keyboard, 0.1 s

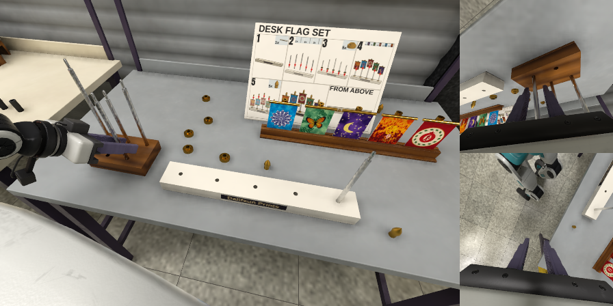R 425 219 -23, 0 100 0, -8 0 100, 38. L -278 414 401, 37 71 60, -85 0 53, 36. Base. Head 25 48. Camera 487, 0 74 67, 100 0 0

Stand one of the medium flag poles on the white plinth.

L> x36
